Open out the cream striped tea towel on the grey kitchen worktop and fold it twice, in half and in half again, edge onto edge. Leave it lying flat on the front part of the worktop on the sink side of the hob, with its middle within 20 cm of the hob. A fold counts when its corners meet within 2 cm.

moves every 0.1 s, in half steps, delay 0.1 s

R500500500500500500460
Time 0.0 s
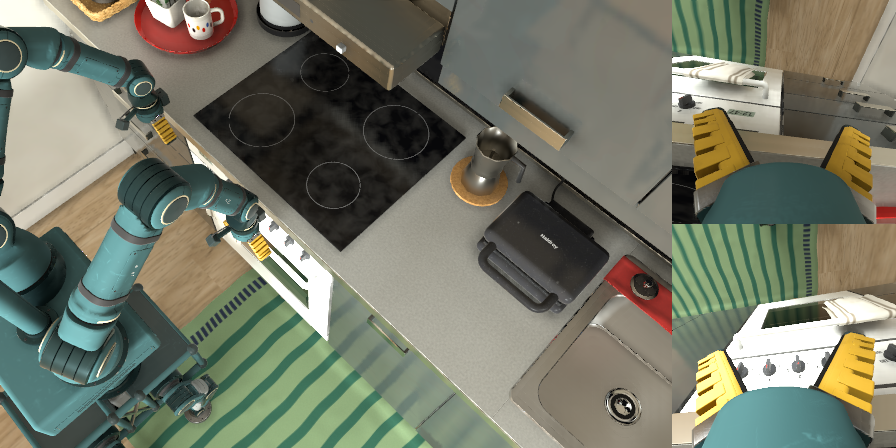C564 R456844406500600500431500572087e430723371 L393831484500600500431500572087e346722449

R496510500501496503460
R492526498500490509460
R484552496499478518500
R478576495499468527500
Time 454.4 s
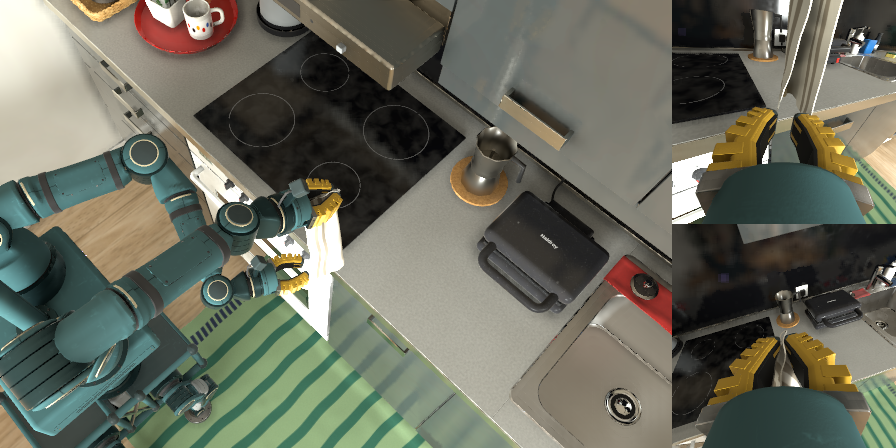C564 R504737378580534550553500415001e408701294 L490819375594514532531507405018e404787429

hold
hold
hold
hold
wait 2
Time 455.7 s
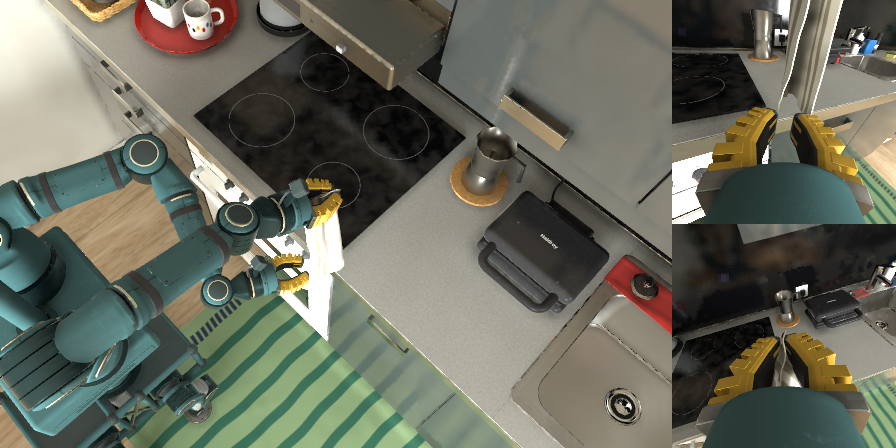C564 R504737378580534550553500415001e408701294 L490819375594514532531507405018e404787429

hold
hold
hold
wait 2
L504500502
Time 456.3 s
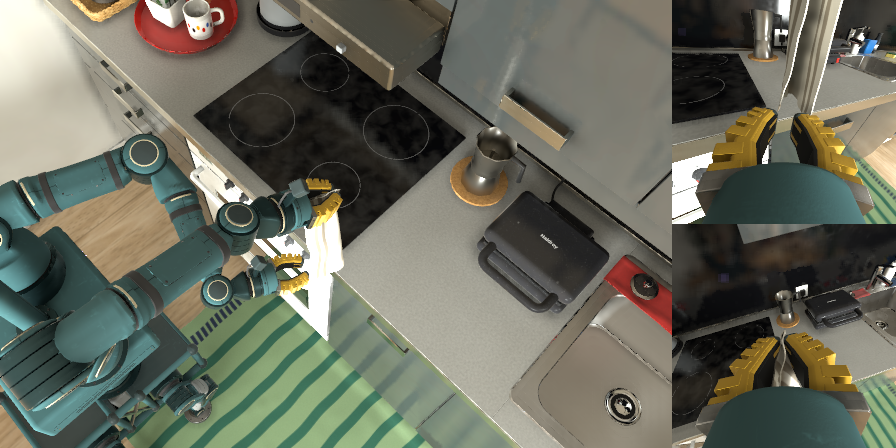C564 R504737378580534550553500415001e408701294 L490819375594514532531507405018e404787429

L508500506
L512500511
L515500515
L517500516
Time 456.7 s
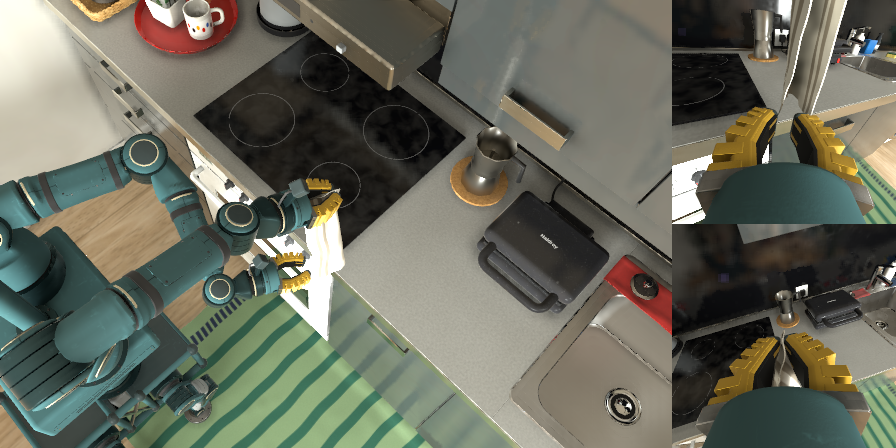C564 R504737378580534550553500415001e408701294 L491819376594514532531507405018e404787430

L518500517
L519500515500502500500
L518500512
L518500512500504500500
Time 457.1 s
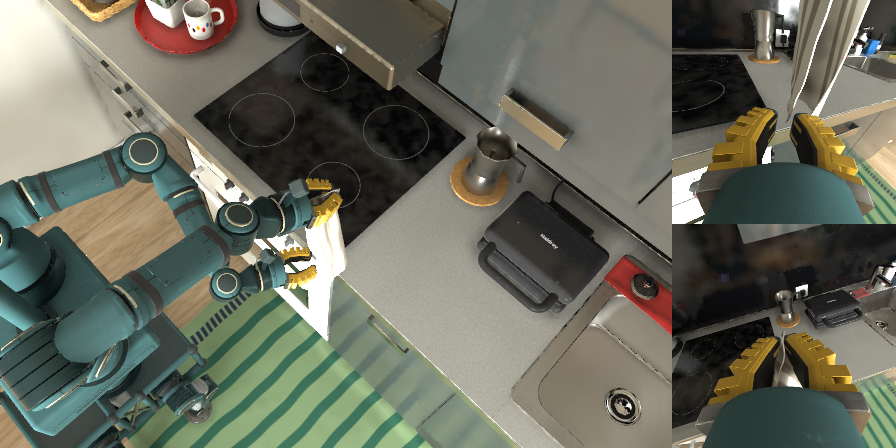C564 R504737378580534550553500415001e408701294 L495818379594514532531507405018e403787430

L518500512500504500500
L515500510500504500500
L512500507
hold
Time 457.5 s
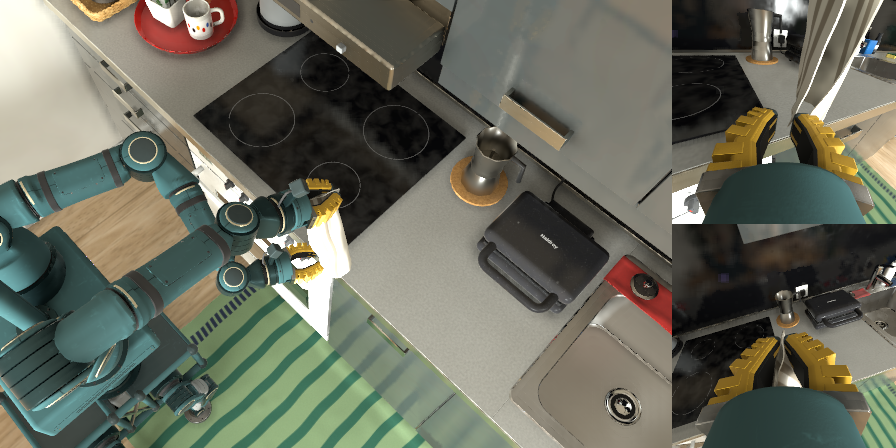C564 R504737378580534550553500415001e408701294 L499819382595514529529507404018e403787431

hold
hold
hold
hold
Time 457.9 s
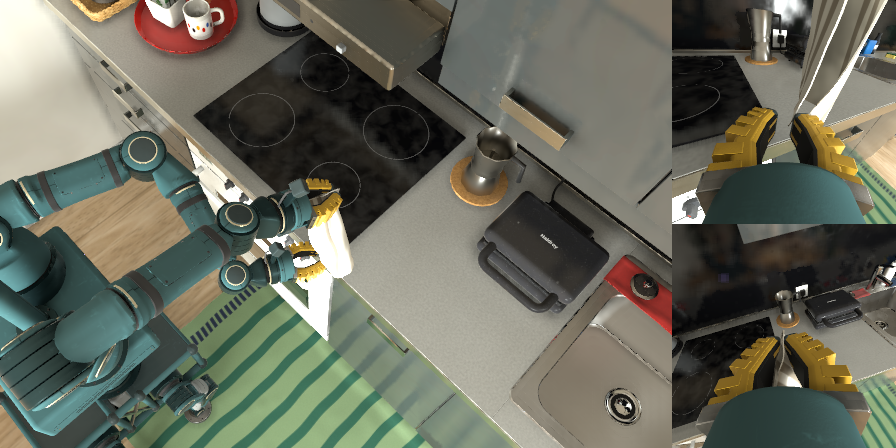C564 R504737378580534550553500415001e408701294 L499818382595514529528507404018e403787431

hold
hold
hold
hold
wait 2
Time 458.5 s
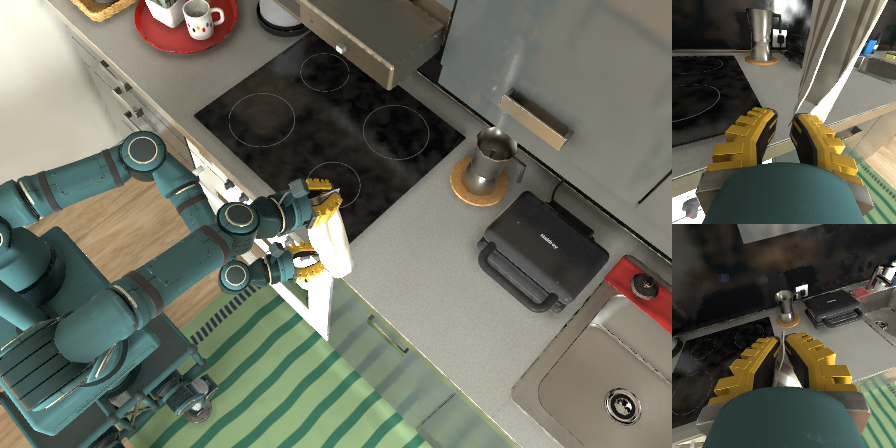C564 R504737378580534550553500415000e408701294 L499818382595514529528507404018e403787431

hold
hold
hold
hold
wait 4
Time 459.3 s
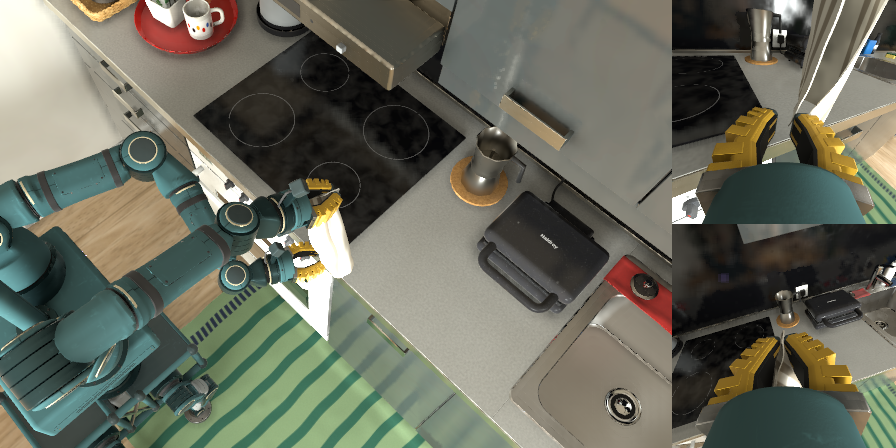C564 R504737378580534550553500415001e408701294 L499818382595514529528507404018e403787431

hold
hold
hold
hold
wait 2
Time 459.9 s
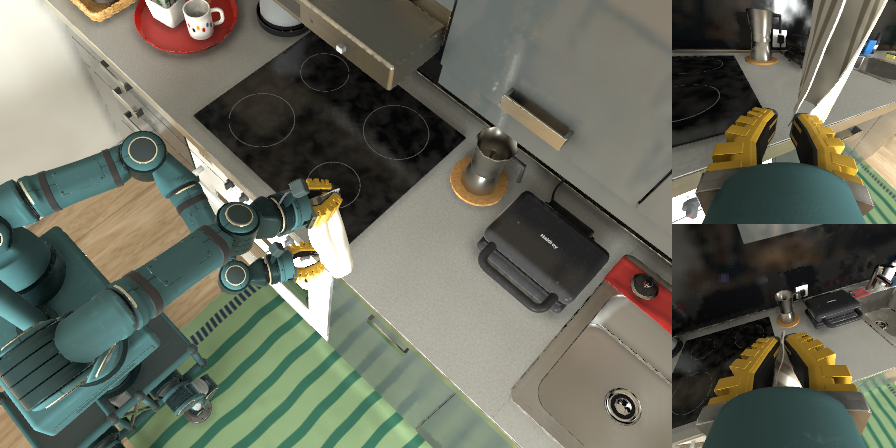C564 R504737378580534550553500415000e408701294 L499818382595514529528507404018e403787431

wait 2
L498502499500502500500
L495502497
L490500497500502500500
L486498492500504500500
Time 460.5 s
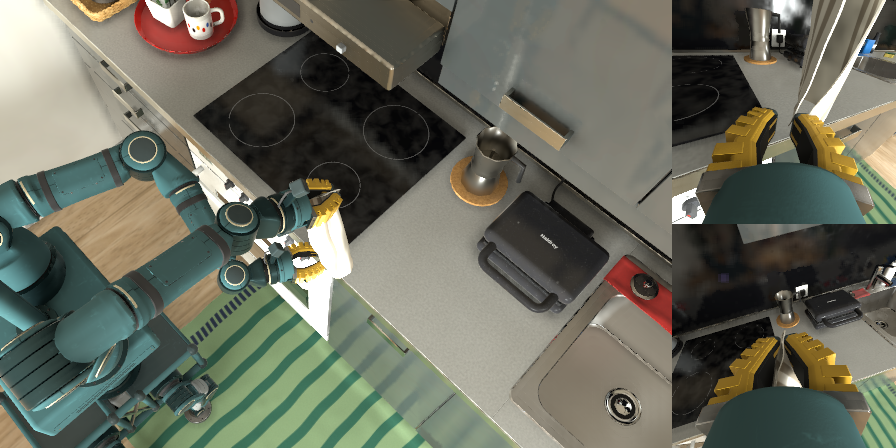C564 R504737378580534550553500415001e408701294 L499819382595514528528507404018e403787431

L482500491500506500500
L481502490500506500500
L481500490500506500500
L479500489500506500500
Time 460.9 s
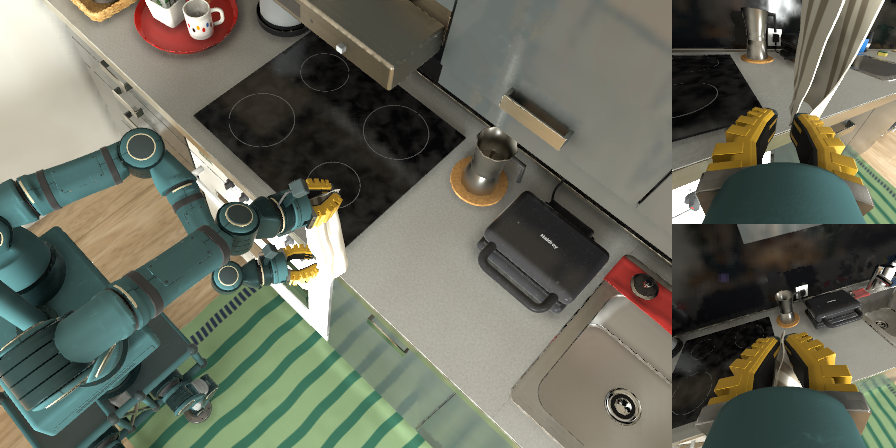C564 R504737378580534550553500415000e408701294 L496819380596514525524507403018e402786433

L476500489500506500500
L475502491500506500500
L471502491500508500500
L469502490500508500500
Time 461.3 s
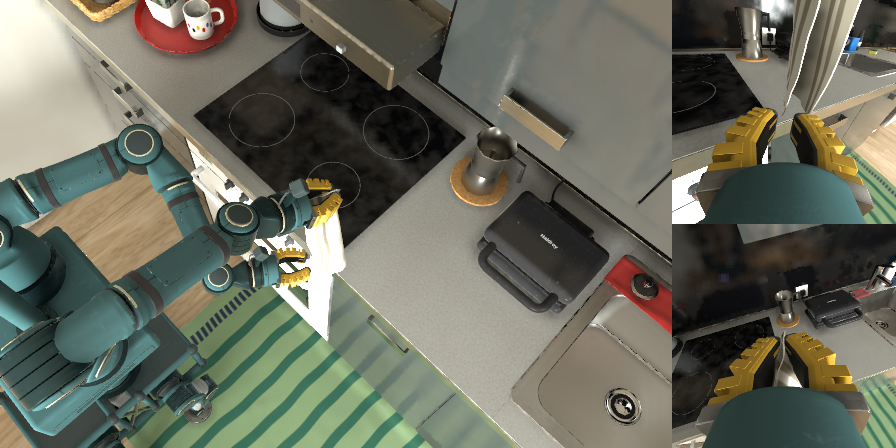C564 R504737378580534550553500415001e408701294 L491819378597514521520507402018e400786435

L466500491500508500500
L467500494500510500500
L469500495500510500500
L472500494500508500500
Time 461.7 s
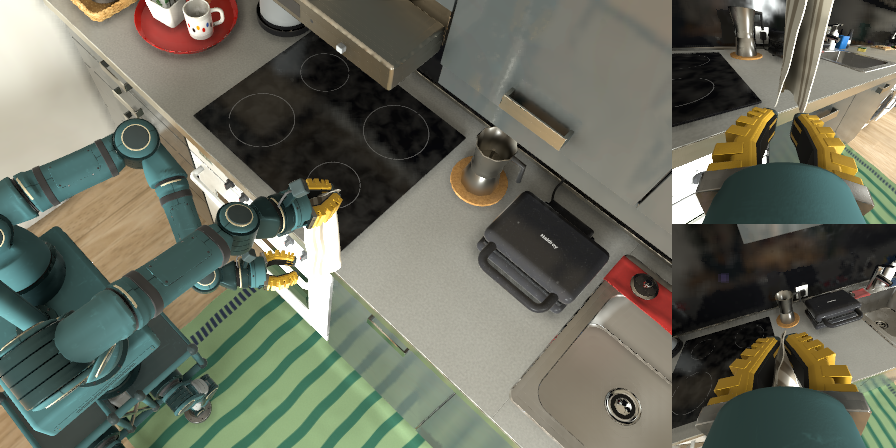C564 R504737378580534550553500415001e408701294 L484819376598514515514507401018e398785439

L480500494
L486502497500504500500
hold
hold
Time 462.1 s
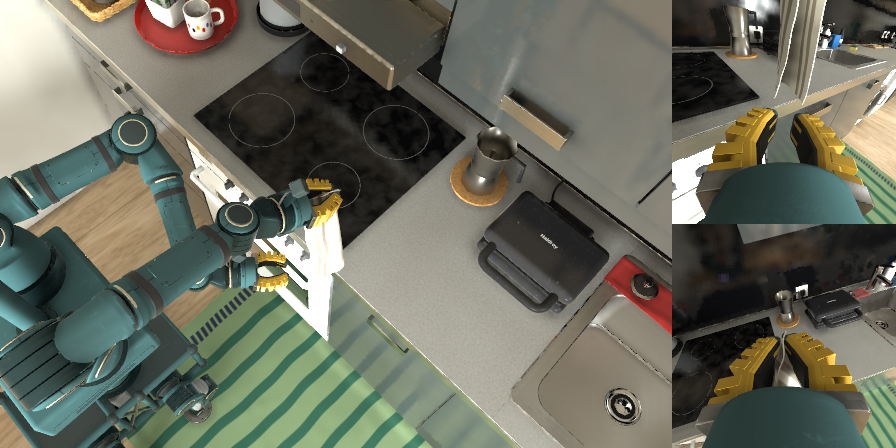C564 R504737378580534550553500415000e408701294 L479819375598514511510507401018e396785442

hold
hold
hold
hold
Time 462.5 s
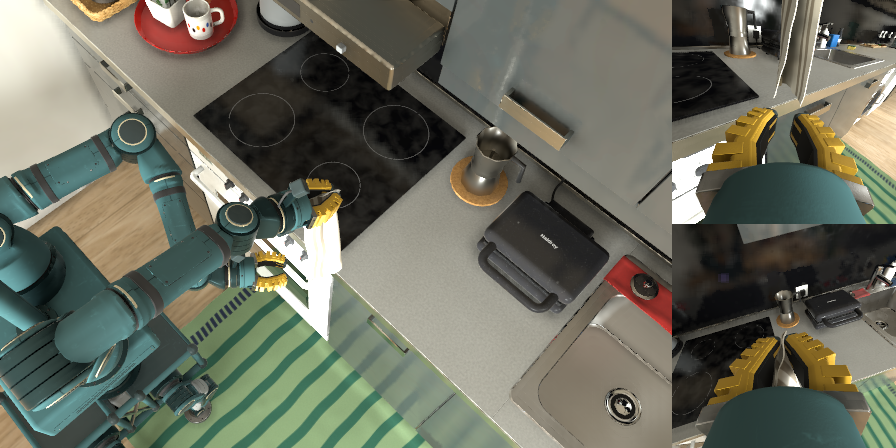C564 R504737378580534550553500415000e408701294 L479819375599514510509507401018e396785442

hold
hold
hold
hold
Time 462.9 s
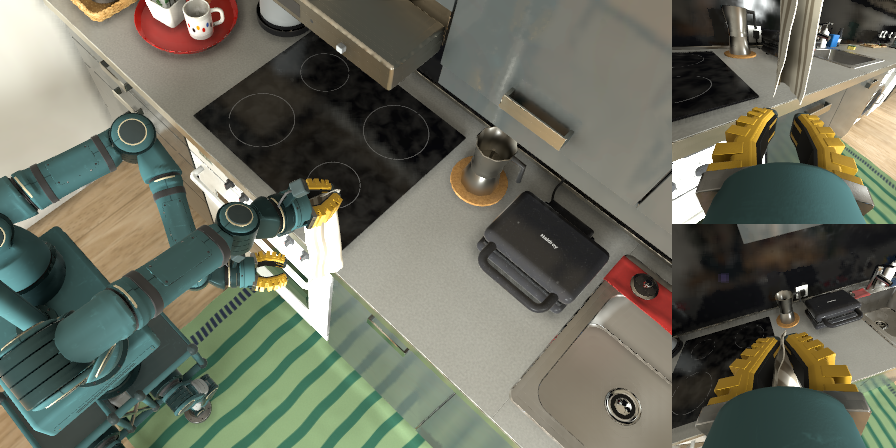C564 R504737378580534550553500415000e408701294 L479819375599514510509507401018e396785442

hold
hold
hold
hold
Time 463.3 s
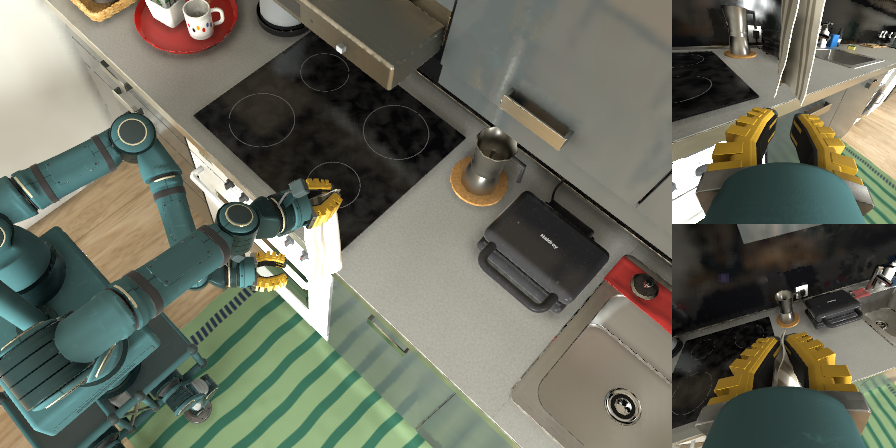C564 R504737378580534550553500415001e408701294 L479819375599514510509507401018e396785442

hold
hold
hold
hold
hold
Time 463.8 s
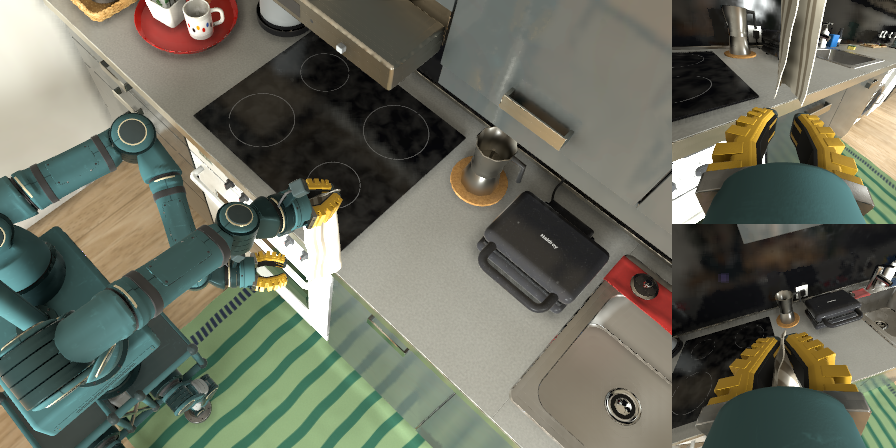C564 R504737378580534550553500415000e408701294 L479819375599514510509507401018e396785442

hold
hold
hold
hold
hold
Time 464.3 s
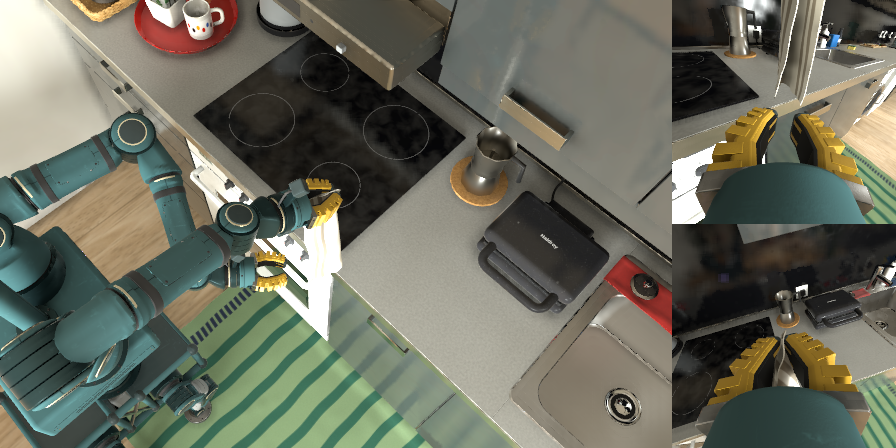C564 R504737378580534550553500415000e408701294 L479819375599514510509507401018e396785442

hold
hold
hold
hold
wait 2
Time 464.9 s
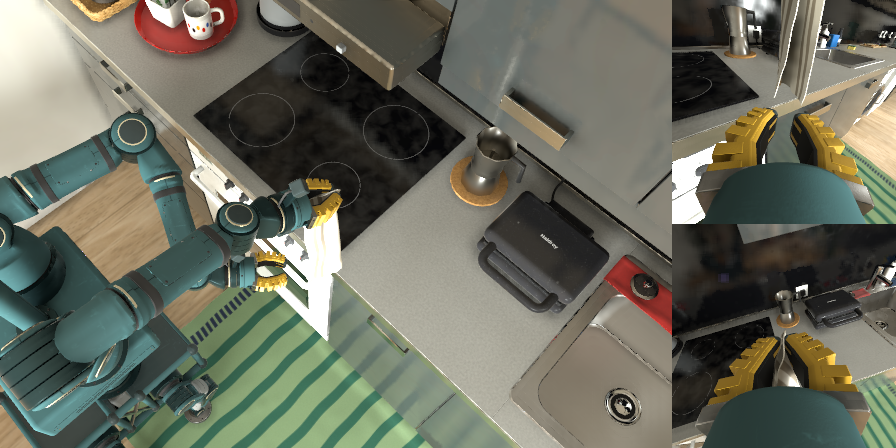C564 R504737378580534550553500415001e408701294 L479819375599514510509507401018e396785442

hold
hold
hold
hold
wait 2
